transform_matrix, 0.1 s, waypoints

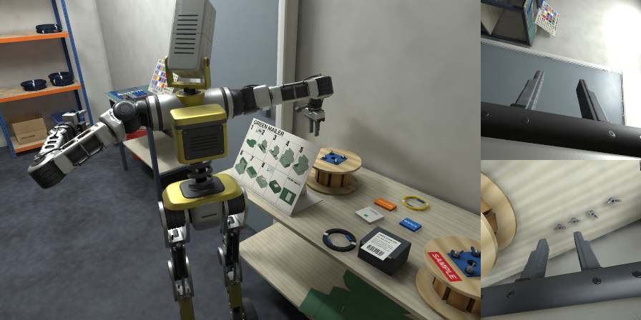R 254 -655 957, 1 -6 -100, 100 4 1, 39. L 418 394 1129, 91 -41 0, 0 0 100, 50. Base. Camera -1119 223 1620, 84 -29 -46, -34 -94 -2
right matrix: -0.040 0.999 0.010 0.254 0.998 0.041 -0.056 -0.655 -0.056 0.008 -0.998 0.957; gripper: 0.039
left matrix: 0.406 0.002 0.914 0.418 0.914 -0.001 -0.406 0.394 0.000 1.000 -0.002 1.129; gripper: 0.050
base: 0.000 0.000 0.000

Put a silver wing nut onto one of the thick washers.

right matrix: -0.012 1.000 0.001 0.353 0.999 0.012 -0.039 -0.648 -0.039 0.001 -0.999 0.917; gripper: 0.041
